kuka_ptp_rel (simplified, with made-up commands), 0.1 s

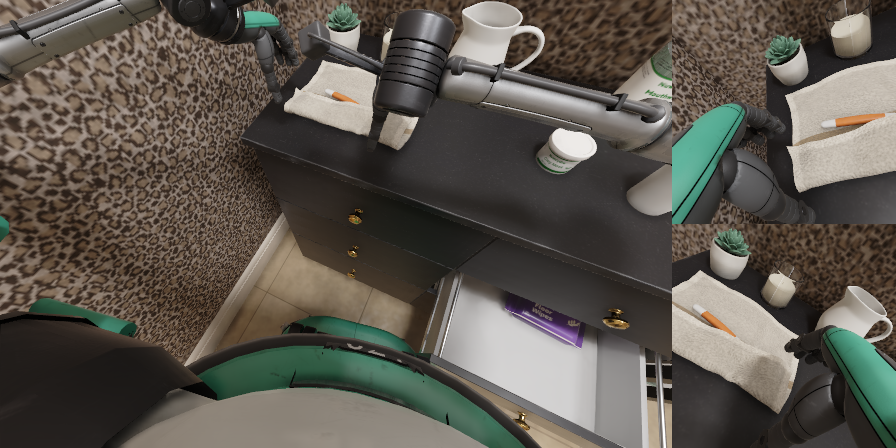R joints 85 24 -82 116 32 -94 97, 496 34 940, 18 13 -97, 97 -17 16, 96, tips 15 -12 123, 21 106 124, 4 107 125, -13 107 122, -28 104 102. L joints 80 68 -72 111 61 -57 52, 567 239 937, 7 -19 -98, -100 -2 -6, 88, tips 15 3 125, 21 -99 126, 4 -101 125, -12 -99 122, -28 -99 105. Torso joints 221. Base. Head 14 55. Camera 132 17 1250, 42 14 -89, 24 -97 -4

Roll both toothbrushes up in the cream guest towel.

L: PTP_REL {A1 0.44, A2 -1.83, A3 0.03, A4 -1.78, A5 -0.50, A6 -2.70, A7 2.59}
L: GRIP(82.9)
L: SET_thumb({thumb_x -0.2, thumb_y -1.7, thumb_z -0.8})
L: SET_index({index_x 0.0, index_y 1.3, index_z -0.5})
L: SET_middle({middle_x 0.0, middle_y 1.8, middle_z 0.0})
L: SET_little({little_x 0.0, little_y 1.1, little_z 0.6})
